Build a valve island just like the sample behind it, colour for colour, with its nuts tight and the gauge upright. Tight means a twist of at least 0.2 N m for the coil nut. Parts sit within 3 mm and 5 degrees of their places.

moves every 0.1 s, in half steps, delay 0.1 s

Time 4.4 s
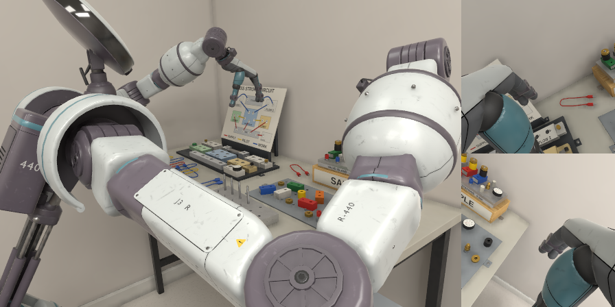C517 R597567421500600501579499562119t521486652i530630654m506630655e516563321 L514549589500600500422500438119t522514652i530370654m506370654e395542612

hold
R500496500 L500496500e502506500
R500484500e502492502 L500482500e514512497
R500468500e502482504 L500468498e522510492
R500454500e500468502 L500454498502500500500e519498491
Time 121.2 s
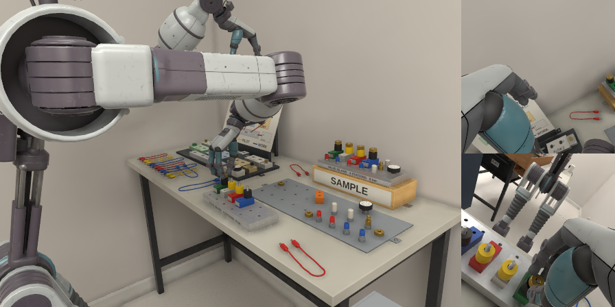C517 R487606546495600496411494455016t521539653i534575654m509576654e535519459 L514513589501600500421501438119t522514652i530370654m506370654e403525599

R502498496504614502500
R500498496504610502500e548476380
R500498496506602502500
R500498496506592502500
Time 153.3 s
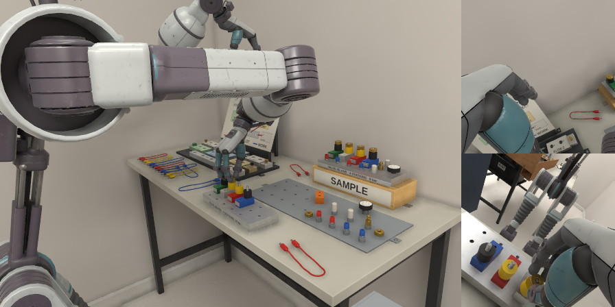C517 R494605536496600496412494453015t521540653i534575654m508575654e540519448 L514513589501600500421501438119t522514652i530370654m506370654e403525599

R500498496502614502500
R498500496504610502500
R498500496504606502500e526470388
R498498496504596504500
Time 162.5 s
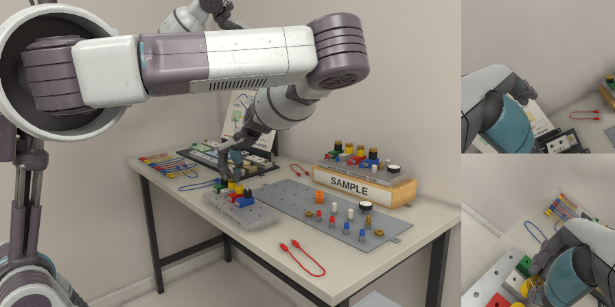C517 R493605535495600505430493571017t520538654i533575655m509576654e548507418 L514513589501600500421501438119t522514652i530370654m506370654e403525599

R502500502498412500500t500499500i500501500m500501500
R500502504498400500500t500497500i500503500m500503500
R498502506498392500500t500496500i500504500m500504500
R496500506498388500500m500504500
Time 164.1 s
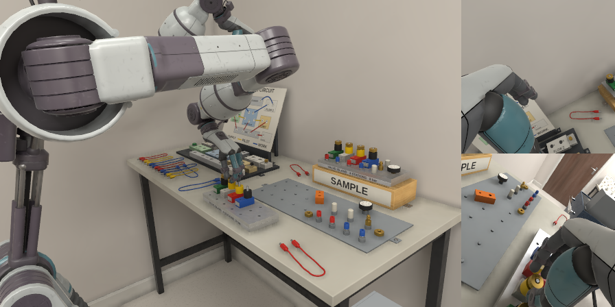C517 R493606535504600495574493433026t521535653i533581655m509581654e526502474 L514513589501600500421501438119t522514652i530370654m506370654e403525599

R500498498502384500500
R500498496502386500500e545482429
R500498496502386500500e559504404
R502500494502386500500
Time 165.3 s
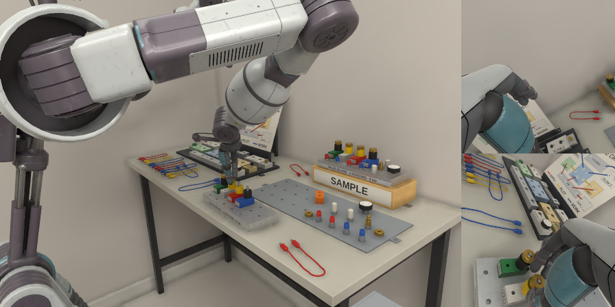C517 R493606534501600505495495600026t521535653i533581655m509581654e545485427 L514513588500600500421501438119t522514652i530370654m506370654e403525599

R500498502502456504500
R500498504
hold
hold
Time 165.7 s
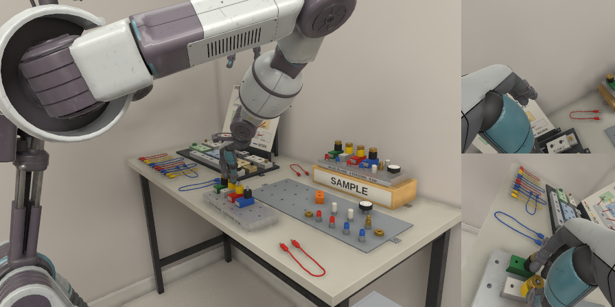C517 R493606535498600506469493595026t521535653i533581655m509581654e543479430 L513513589501600500421501438119t522514652i530370654m506370654e403525599

hold
hold
Rt500504500i500495500m500498501
R498500500500504500500t500506500i500493500m500496501e509522481
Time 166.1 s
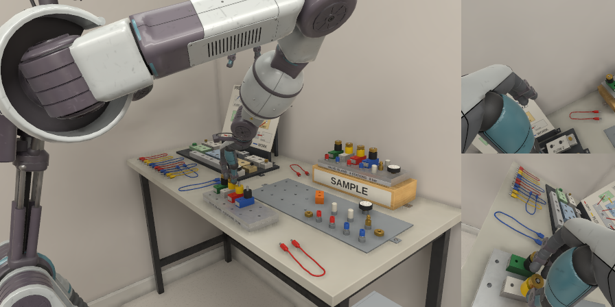C517 R493606535498600506470493595026t521535653i533581655m509581654e543479430 L514513588500600500421501438119t522514652i530370654m506370654e403525599

R498500500500520500500m500495500e524572448
R498502498500538500500t500502499i500498499m500499499e533622423
R498502496500558500500t501506498i500498499m500499499
R500500498502574498500t502509498i500497499m500498499
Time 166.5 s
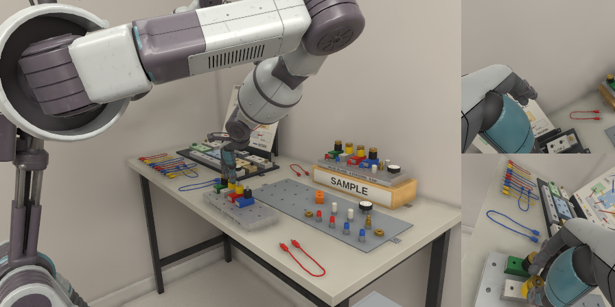C517 R493606535499600506483494598018t520537654i533575655m509577655e547492422 L513513589501600500421501438119t522514652i530370654m506370654e403525599

R500498502502582498500t501509498i499495499m500495498e502602498
R498500504502588498500i499495498m500494497
R498500504502592498500i499493498m499493498e485550575
R500500504502598496500t500508498i499494498m499494498
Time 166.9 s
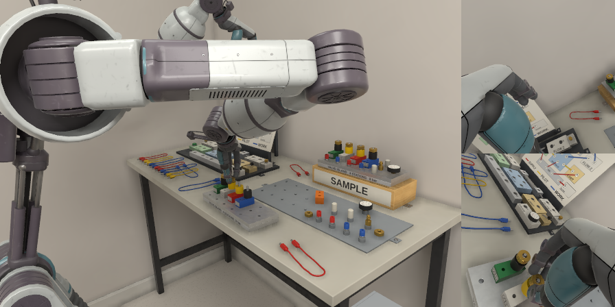C517 R493606535502600506547494588016t521540653i534575654m509578654e547517424 L513513589501600500421501438119t522514652i530370654m506370654e403525599

R500500504500604496500e466548617
R498500502498608496500i499496499m500496499
R500500502498610496500
R498502502498610496500e450526616
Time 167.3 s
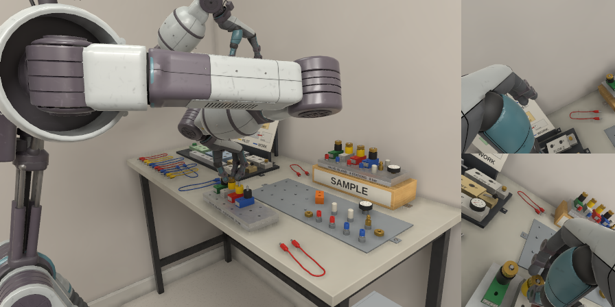C517 R493606535505600503595495531015t521539653i534574655m509576654e540529445 L514513589500600500421501438119t522514652i530370654m506370654e403525599

R500502500496610496500e453460622
R500500502496610496500e452420618
R500500502496612498500e451406604
R502500500496614498500e452398588
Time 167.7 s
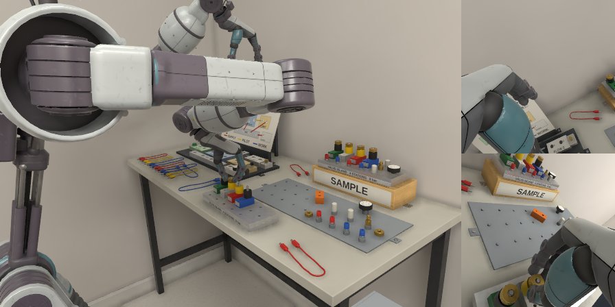C517 R493606536505600498588494453015t522540653i534574655m509576654e530517467 L514513589500600500421501438119t522514652i530370654m506370654e403525599

R504498500496616500500e461416565
R504498500498616500500e482474527
R504498500498614502500
R504498498498614502500
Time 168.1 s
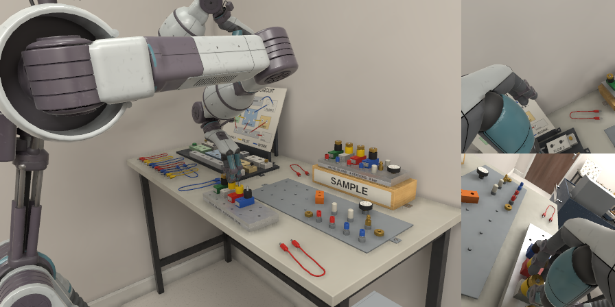C517 R493606536503600494533494406015t521539653i534574655m509576654e526507475 L513513589500600500421500438119t522514652i530370654m506370654e403525599

R504498498500614502500e531536454
R502498498500614502500
R502498498500614502500
R502498496500614502500e549534400
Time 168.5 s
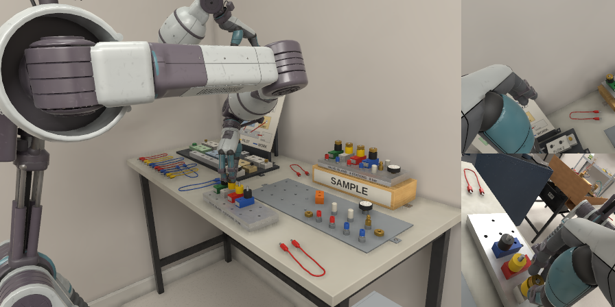C517 R494606536498600494452494412015t521539653i534574655m509576654e531515466 L514513589500600500421501438119t522514652i530370654m506370654e403525599

R502498496502614502500
R502498496504614502500
R500498496504614502500
R500498496504610502500
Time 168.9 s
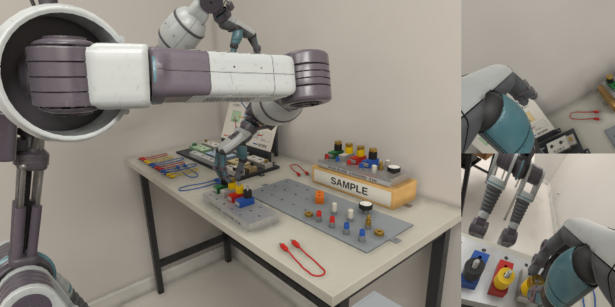C517 R494606535494600498401494487015t521539653i534574655m509576654e544519438 L514513589501600500421501438119t522514652i530370654m506370654e403525599

R500498496504604502500
R498498496506598502500e521454406
R498498498506584500500
R498498498504566500500
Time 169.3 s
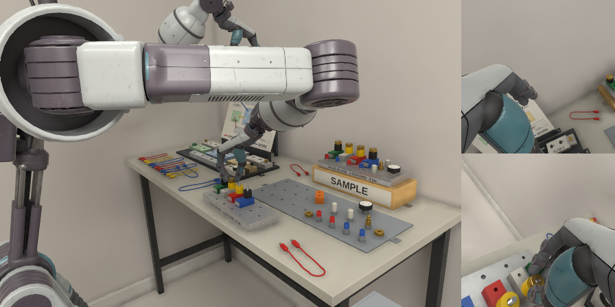C517 R494606535494600502415494552015t520539653i534574655m509576654e548514422 L514513589501600500421501438119t522514652i530370654m506370654e403525599

R498498498504538500500t500509497i499494498m500497498
R498498500504514500500
Rt501507498i499495498
Ri499497499m500498500
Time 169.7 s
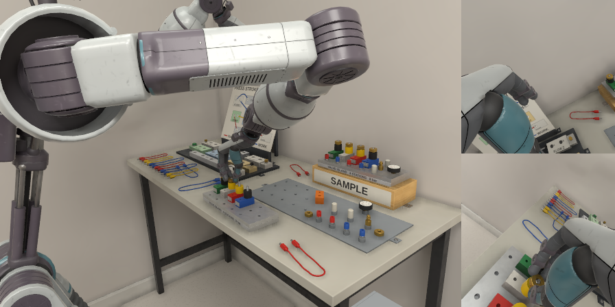C517 R493606535495600505436494576015t520539653i534573654m509576654e548503419 L514513589500600500421501438119t522514652i530370654m506370654e403525599

Rt501506499
Rt500502500i500499500m500499500
R500498500500494500500t500499500i500499500m500500499
R500500500500474500500i500501500m500501499
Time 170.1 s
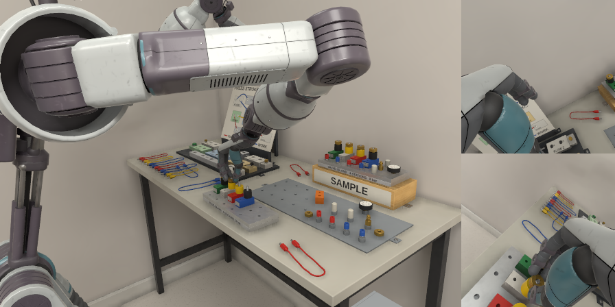C517 R493606535496600505435493576016t520538653i534574655m509576655e548503419 L514513589501600500421501438119t522514652i530370654m506370654e403525599

R502502500500452500500t500499500
R504502502500430500500i500501500m500502500
R502500504498414500500t500497500i500503500m500504500
R500502504498402500500i500503499m500504500
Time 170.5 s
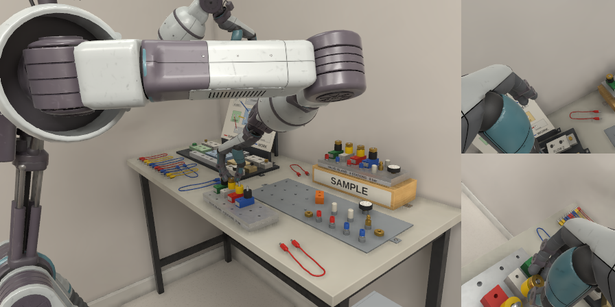C517 R494606535495600504415493552020t520537653i534576655m509578654e548514421 L514513589500600500421501438119t522514652i530370654m506370654e403525599

R498502506498392500500i500503499
R496500506496386500500i500503500m500500501
R496500504496382498500t501500500
R496500504498382496500e449484628
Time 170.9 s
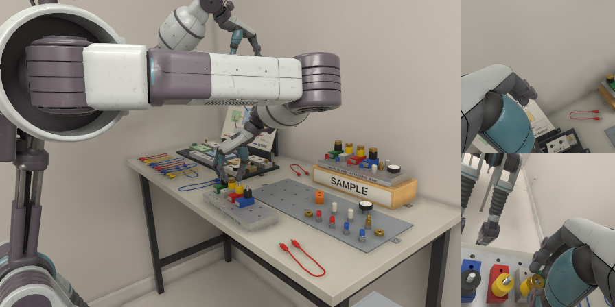C517 R494606535492600499406492468026t520534653i534580654m509581654e540521448 L514513589500600500421501438119t522514652i530370654m506370654e403525599

R496500502498382496500t501500500i500501500
R498500502496382496500t501500500
R498500500498382496500
R498500500498382494500m500501500e461458567
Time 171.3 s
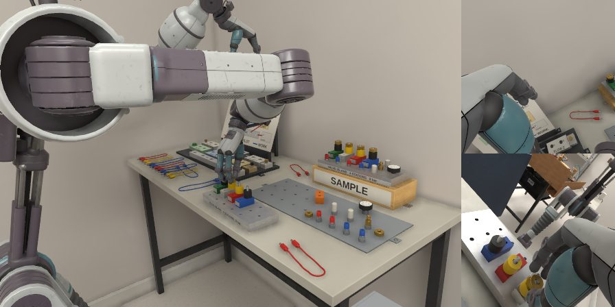C517 R493606535495600495453493412026t521534653i534581654m509581655e532518464 L514513589500600500421501438119t522514652i530370654m506370654e403525599

R496500500500382494500
R496498500500382496500
R498498498500384496500
R500498498500384496500e493436509
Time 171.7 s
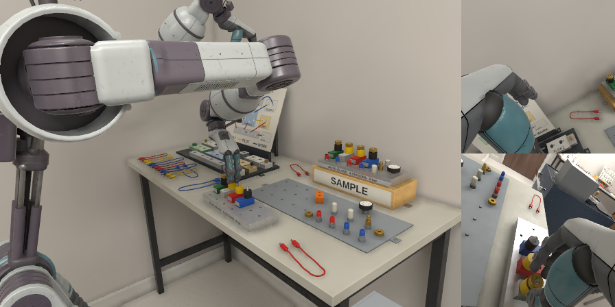C517 R493606535501600494536494407027t521534653i534581654m509582655e527510474 L514513589500600500421500438119t522514652i530370654m506370654e403525599

R500498498500382496500
R500498498502382498500
R498500498502386500500
R500498496502388500500e543478429
